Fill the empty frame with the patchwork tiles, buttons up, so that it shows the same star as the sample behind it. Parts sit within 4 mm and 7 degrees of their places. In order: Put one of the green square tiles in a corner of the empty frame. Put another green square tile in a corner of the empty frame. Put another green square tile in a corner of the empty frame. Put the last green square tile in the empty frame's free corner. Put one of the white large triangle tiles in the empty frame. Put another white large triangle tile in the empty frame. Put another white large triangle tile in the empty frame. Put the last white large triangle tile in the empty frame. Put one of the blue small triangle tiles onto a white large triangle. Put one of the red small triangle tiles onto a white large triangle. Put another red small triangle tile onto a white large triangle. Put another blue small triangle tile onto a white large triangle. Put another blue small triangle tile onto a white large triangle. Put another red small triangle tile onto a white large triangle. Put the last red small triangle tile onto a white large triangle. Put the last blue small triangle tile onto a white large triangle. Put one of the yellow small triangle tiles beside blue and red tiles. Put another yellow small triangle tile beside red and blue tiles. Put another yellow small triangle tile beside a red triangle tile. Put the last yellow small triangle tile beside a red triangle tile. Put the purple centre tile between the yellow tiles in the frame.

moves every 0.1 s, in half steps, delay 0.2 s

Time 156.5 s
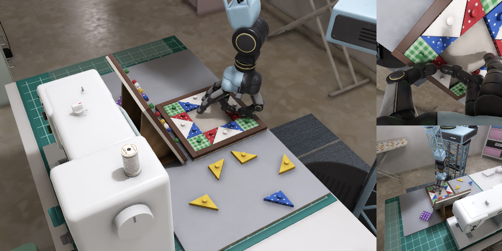C544 R539706478493600502404492527006t500482658i530607669m500512661r470607670e520526493

R504486483500502500500t500495500i500504498m500507500r500504497
R511490465t500494500i500510494m500508500r500510493
R517494439500504500500t500496500i500513491r500513491
R524498415500504500500i500511491r500512491
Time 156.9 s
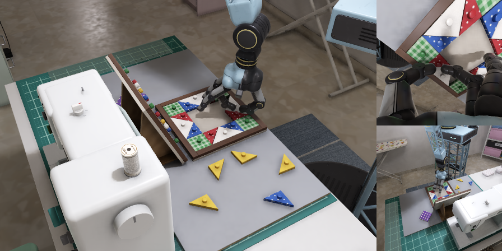C544 R540702476493600502404492528013t500479658i530609668m500516660r470609669e521522489

R529500398500506500500i500508493r500508494
R535502390500506500500i500505496
R535506388500506500500r500504497
R533510386500504500500i500502499r500502498
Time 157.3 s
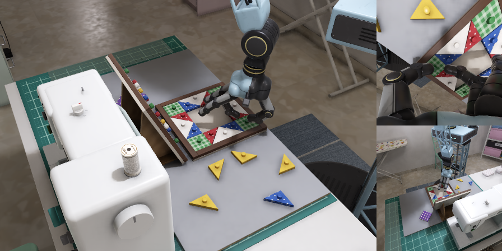C544 R545700459493600502405492531021t500476658i530622659m500521661r470622660e519522473

R529514387500506500500
R529516387500506500500
R531514387500506500500r500503497
R533512386500504500500e522506395
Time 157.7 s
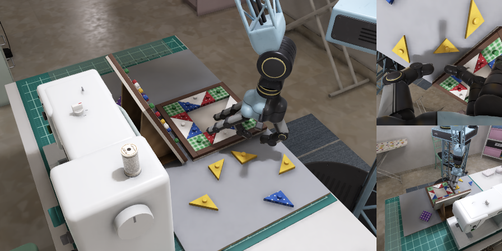C544 R551700436493600503407492536022t500476658i530625657m500521661r470622659e520524450

R531510391500506500500
R529510399
R522514413498504500500
R517520429
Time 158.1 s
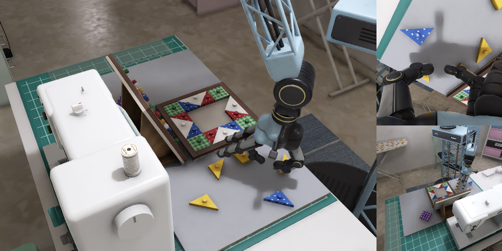C544 R557701414493600504408492539022t500476658i530625657m500521661r470622659e525525429

R510530453500502500500
R508534470500502500500
R506532482
R502526491
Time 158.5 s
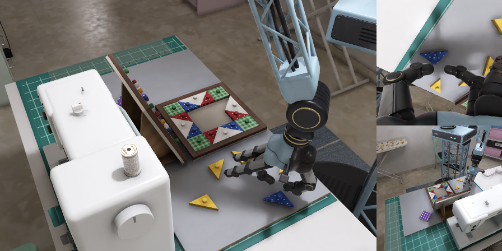C544 R560703401493600504409492541022t500476658i530625657m500521661r470622659e528529419

hold
R500514498
hold
hold
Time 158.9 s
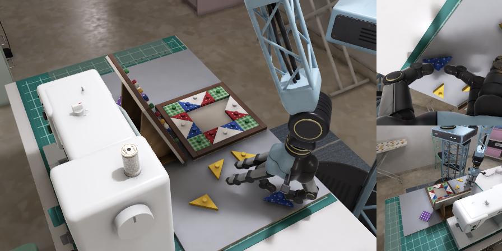C544 R560706399493600504409492541022t500476658i530625657m500521661r470622659e528531418

hold
R500518502t500504499m500496499r500502498
R500526502t500506499m500494499
R500526502
R500518502t500504500m500495500
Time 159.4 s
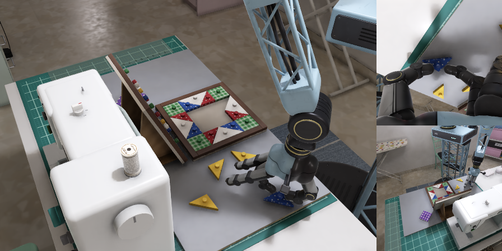C544 R561707399493600504409492541019t500477658i530625657m500520660r470622659e527533418

Rt500503500m500495500
R500510502t500503500m500495500
Rt500504500m500495500
Rt500500499m500499499
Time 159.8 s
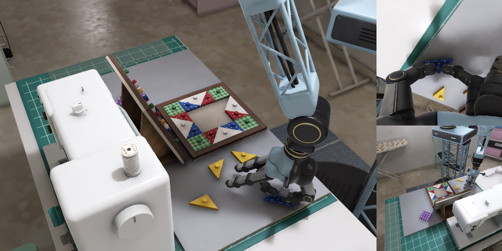C544 R560709400492600504409492541008t500482658i530625657m500513660r470621660e526534418

Rt500501498i500497503m500497498r500500499
Ri500494505r500498502
Rt500503499i500493506m500496499r500497503
Ri500494505r500498502
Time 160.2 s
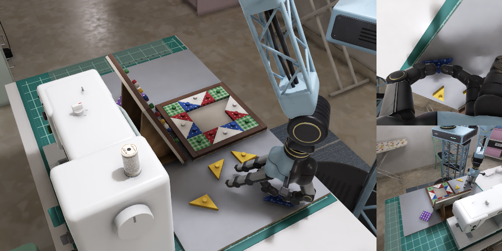C544 R560709400492600503409492541006t500482658i530624658m500512660r470620662e526534418

R500508500i500494505
R500508500t500502499r500498501
R500508500i500498502m500496498
R500506500
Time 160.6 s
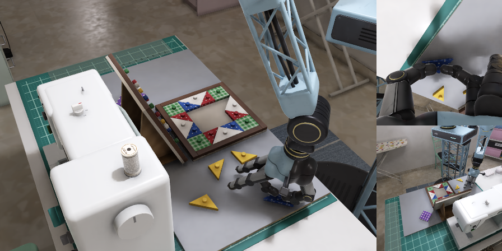C544 R560709399492600503409492541006t500483658i530616664m500512660r470616665e526534418

R500504500
R500500500
R502494502
R496484511500496500500
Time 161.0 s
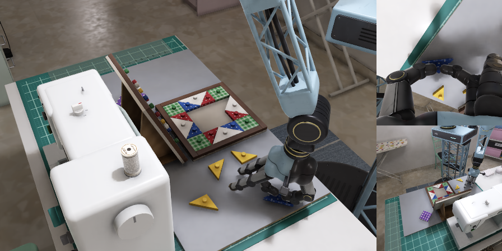C544 R560708399493600504409492541006t500483658i530613667m500512660r470610669e527533418

R489474527500488500500
R482472551500476500500
R478474576500464498500
R472482598500454498500
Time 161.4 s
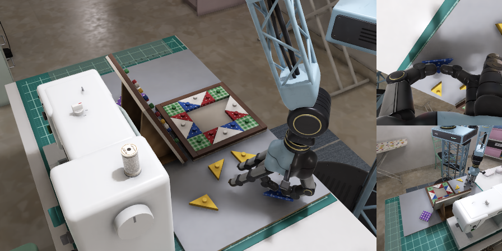C544 R559702403492600503407492536006t500483658i530613667m500512660r470610669e528525422

R464490614500446500500
R461502621500444500500
R461510623500444500500
R463514621502444500500
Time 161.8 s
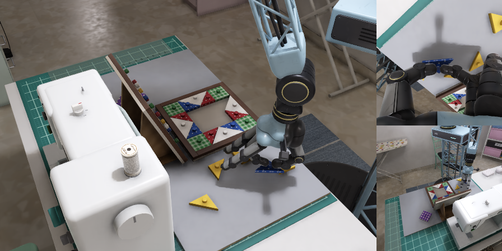C544 R552697426492600500400492499006t500483658i530613667m500512660r470610669e525519439

R462514619502444500500
R460512615500444500500
R458510618500444500500
R456506618500444500500
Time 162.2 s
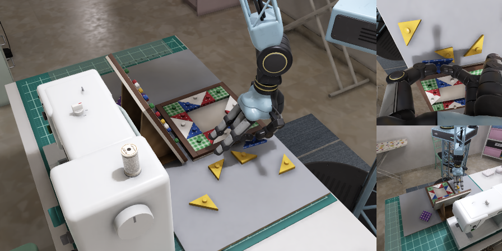C544 R546698446493600497407492465006t500483658i530613667m500512660r470610669e522518459

R454506618500444502500
R456508616500446502500
R463512610502448500500
R469512595502454500500
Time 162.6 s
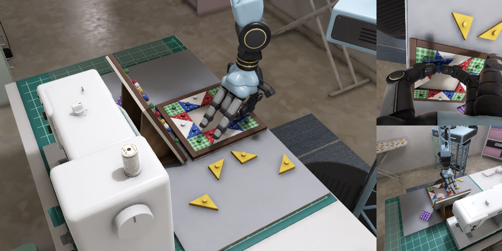C544 R537697470494600494428492431006t500483658i530613667m500512660r470610669e523515480

R478516576500464500500
R482520559500474500500
R489526541500482500500
R491526524502488500500
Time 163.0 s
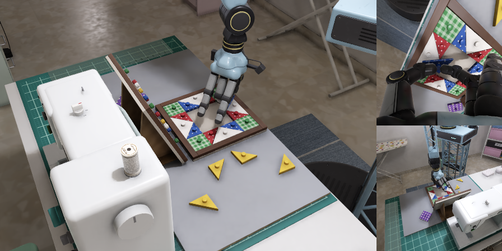C544 R532698488496600493451492413006t500483658i530613667m500512660r470610669e525516495

R495526513
R498520509500498502500
hold
hold
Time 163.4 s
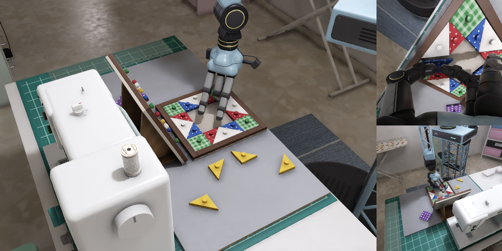C544 R530702493497600493458493409006t500483658i530613667m500512660r470610669e524519498

R500510500500500500500
R500510500
R500510500
R500512500500498500500
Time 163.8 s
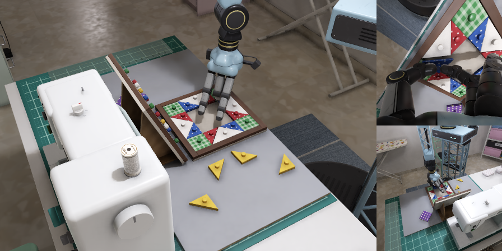C544 R530702493496600493459492409006t500483658i530613667m500512660r470610669e524519498

R498518500
R498522502500498500500
R500524502
R505524503
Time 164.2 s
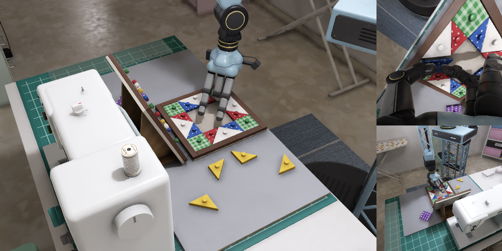C544 R530703493497600493460492409006t500483658i530613667m500512660r470610669e524520498

R505522505
R503520505
R501518504
hold
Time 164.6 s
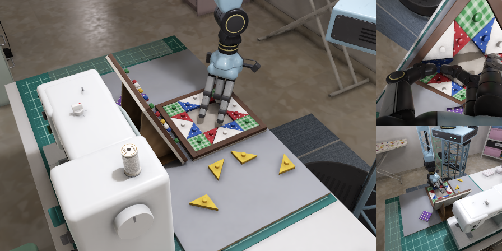C544 R530705494497600493460492409006t500483658i530613667m500512660r470610669e523523499

hold
hold
Rt500501500i500501499m500498499r500503498
Rt500501500i500501500m500500501r500501500
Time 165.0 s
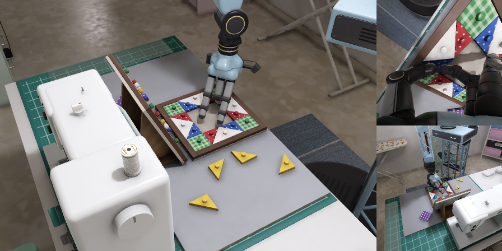C544 R530706494496600493460492409006t500483658i530613667m500512660r470610669e522523499

R502508502t500499500m500501500
R502504502i500501499
R500496500t500498500m500502500r500499501
R499490496500498500500t500498500i500499501m500502500r500501500
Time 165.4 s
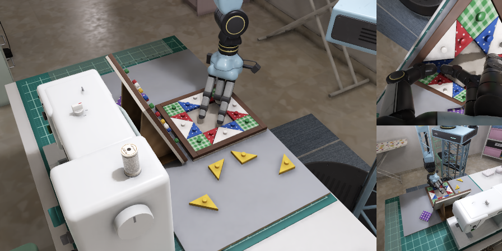C544 R531706494496600493460492409006t500483658i530612667m500512661r470610669e523523499

R502486481500496500500t500495500i500504497m500507500r500505497
R508488459500490500500t500494500i500508494m500508500r500509493
R514492432500484500500t500496500i500509492r500511491
R517496408500480500500i500508493m500503500
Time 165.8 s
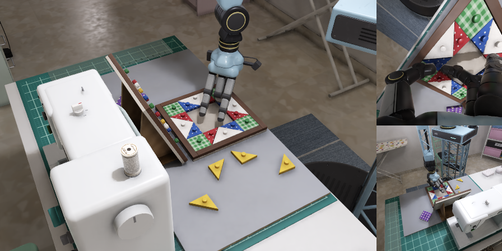C544 R531702492497600493461492408013t500480658i530614666m500516660r470612668e524519495

R521504391500476498500r500507494
R523510382500474498500
R523512382500472500500i500502498
R520510385500472500500r500501499
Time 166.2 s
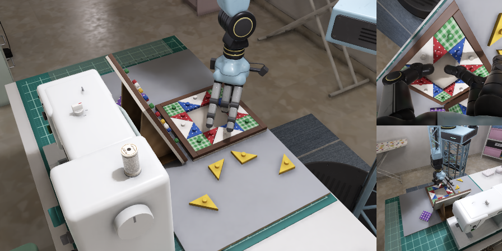C544 R534700473498600492475492403021t500476658i530623658m500521661r470623659e521518473

R519506391500472500500
R521506399500476500500
R520510414500480500500
R517518429500484500500
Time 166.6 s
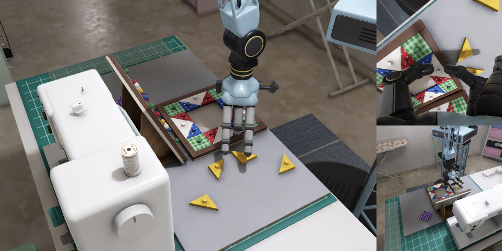C544 R538700451500600492494492400021t500476658i530624657m500521661r470624657e524518448

R511528448500488500500
R508534463498492500500
R506534478e492526483
R502528491500498500500e492520493
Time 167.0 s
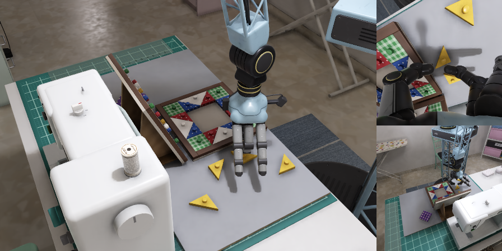C544 R541702437500600493505493400021t500476658i530625657m500521661r470624657e525521435

R501520496e496510499
Re498504500
hold
hold
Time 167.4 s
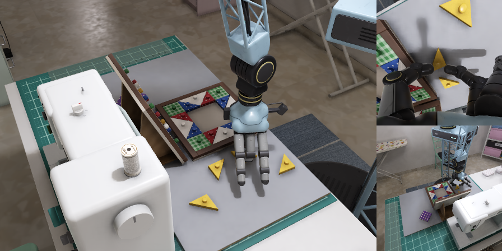C544 R542705435501600493506493400021t500476658i530625657m500521661r470624657e525523434

R500510502
R500516502t500504500m500496500
R498526502t500505500m500494500
R498530502t500505500
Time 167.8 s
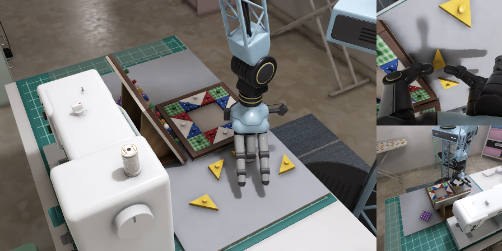C544 R542706435500600492506492400020t500477658i530625657m500520660r470624657e524524434

Rt500504500m500494500
R500514502t500503500m500494500
Rt500503500m500494500
Rt500504500m500494500
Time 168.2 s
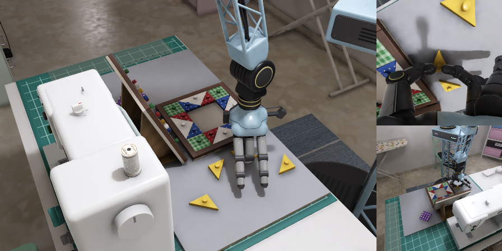C544 R542708436500600492506492400008t500482658i530625657m500513661r470624657e523527433

Rt500500499m500498499
Rt500501498i500496503m500496497r500496503
Ri500494505r500493506
Ri500494505r500493506
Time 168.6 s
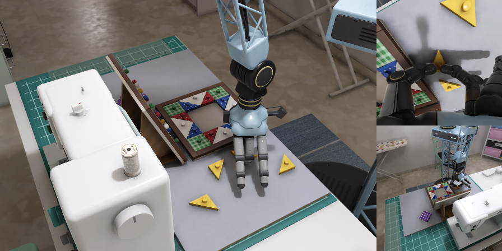C544 R542708436500600492506492400006t500482658i530624657m500511661r470624658e523527433

Rt500502499i500495504r500492506
R500508500i500494505r500493505
R500506500i500494505
R500498500i500494504r500494504
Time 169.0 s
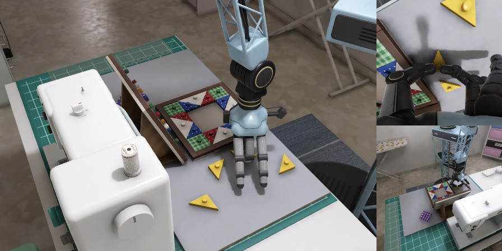C544 R542708436500600493506492400006t500482658i530617663m500511660r470614665e523527433

R498490502i500493505
R487476517
R471468535500502500500
R447468557
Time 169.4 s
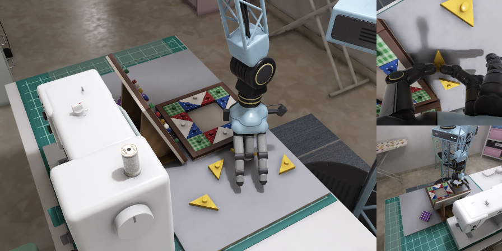C544 R541705436500600493506493400006t500482658i530610668m500511660r470609669e524523435

R429476571500504500500
R417490581500504500500
R420502585500504498500
R430512575498504500500
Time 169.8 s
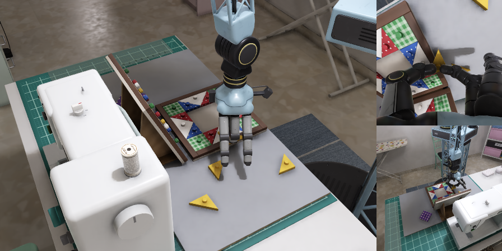C544 R528698450500600493504493400006t500482658i530608669m500511660r470609669e524514455

R443518559498504500500
R461526539
R475530526500502500500
R488528513
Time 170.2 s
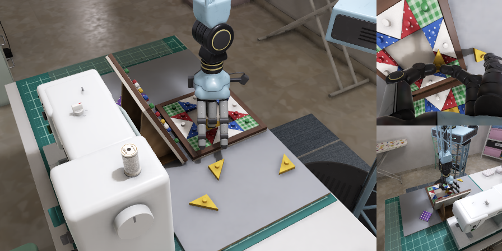C544 R516700463500600492502492400006t500482658i530608669m500511660r470609669e522516475

R495522507
R498516502
R500512502
hold
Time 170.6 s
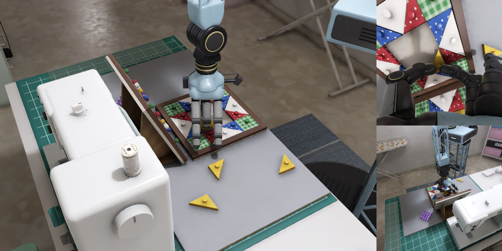C544 R515702464500600492501492400006t500482658i530608670m500511660r470609669e521519477

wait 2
R500514500
R500518498
R500524500
R502526500
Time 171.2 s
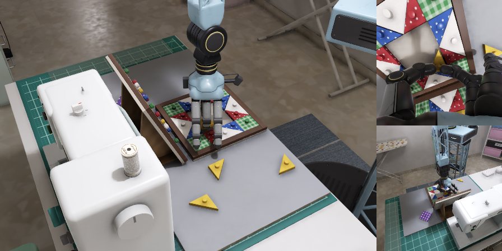C544 R515703464500600492501492400006t500482658i530608670m500511660r470609669e520520476

R502524498
R499520494
R497518497
R498518500
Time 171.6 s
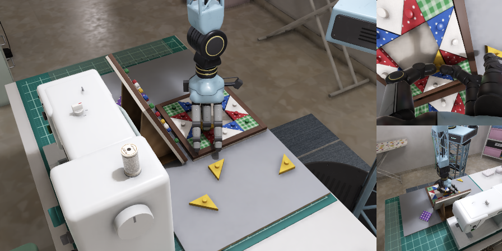C544 R515705464500600492501492400006t500482658i530608669m500511660r470609669e519522475

hold
R500512500
hold
hold
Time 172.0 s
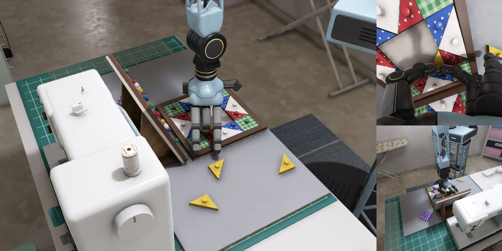C544 R515707463500600492501492400006t500482658i530608670m500511660r470609669e519523475

Rm500498499
R502510502t500501500m500499500
R500506502t500499500m500501500
R500504502
R498496500t500498500m500502500
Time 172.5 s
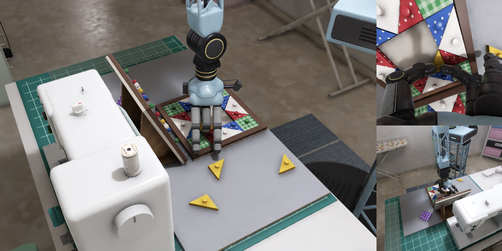C544 R515706464500600492501492400006t500482658i530608670m500511660r470609669e519523475

R499490496t500498500
R501486487500492500500t500496500i500506496m500506500r500506496
R505490474500480500500t500494500i500511492m500508500r500511492
R510492459500466500500t500496500i500513490r500513491
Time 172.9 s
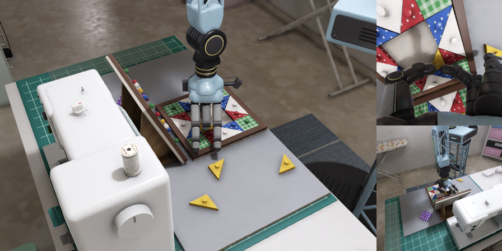C544 R515703463500600492503492400010t500480658i530609669m500514660r470609669e520520475

R515494446500456500500t500498500i500510492r500510492
R516498433500446500500i500507494m500502500r500506495
R516504423500440500500t500501500
R515510419500438500500r500502498
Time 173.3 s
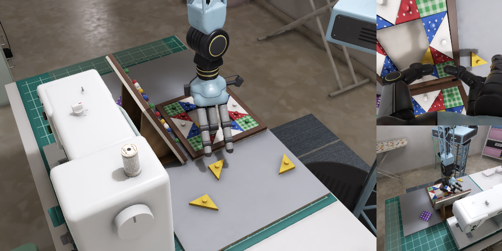C544 R517700453502600492531492405021t500476658i530622659m500520660r470622659e522517466

R517512420502438500500i500501499
R519512426502440500500i500501499r500501499
R516510431500444500500
R514514444500454500500
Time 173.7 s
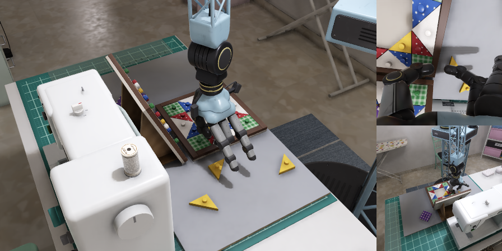C544 R520700437505600495568492427020t500477658i530624657m500521660r470624657e523517452

R511520455500464500500
R508530470500476500500
R504536481498484500500
R500534492500492500500
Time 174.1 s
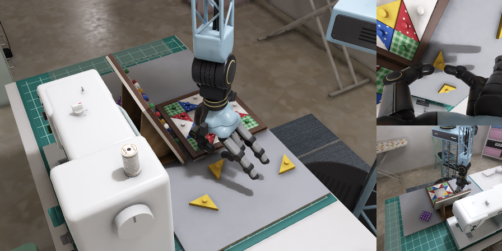C544 R523702427507600496585492448020t500477658i530625657m500521660r470624657e523519444

R499526496500496500500
R497516497
R500512500
hold
